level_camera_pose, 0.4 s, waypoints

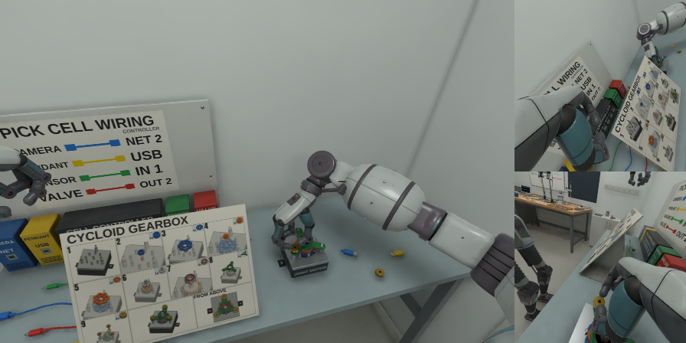R 106 597 495, 9 94 -33, -97 0 -25, 8, tips 23 37 133, 27 75 135, 8 56 79. L -449 325 357, 0 100 0, -41 0 -91, 8, tips 24 -38 133, 26 -79 136, 9 -54 93. Base. Camera 1553, 0 55 83, 100 0 0
R527649374509594467403500475008t500500500i500500500m500500500 L388581339500600500459500409008t500500500i500500500m500500500 B500500500

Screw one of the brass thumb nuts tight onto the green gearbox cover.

R526649373509594467403500475000t501506498i501495498 Lm500499500
